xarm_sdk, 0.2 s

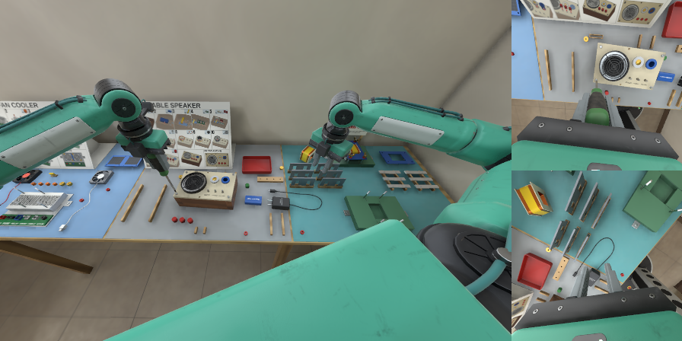R 424 -373 188, 0 0 -100, -94 -34 0, 30. L 566 126 233, 2 0 -100, -46 -89 -1, 29. Base. Head -20 49. Camera 128 -28 617, 62 -23 -75, -34 -94 0
right.set_servo_cartesian([424.0, -373.2, 188.0, 179.8, 0.3, -70.2])
right.set_gripper_position(231)
left.set_servo_cartesian([566.3, 126.2, 232.6, -179.4, -1.3, -27.1])
left.set_gripper_position(222)
base.move(0.0, 0.0, 0.0)
head.move(-20.1, 48.7)

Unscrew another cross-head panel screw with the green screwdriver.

right.set_servo_cartesian([424.1, -373.3, 188.0, 179.8, 0.3, -70.2])
left.set_servo_cartesian([565.3, 125.1, 232.8, -179.6, -0.7, -55.6])
left.set_gripper_position(0)
base.move(0.0, -0.3, 0.0)
head.move(-20.2, 48.7)
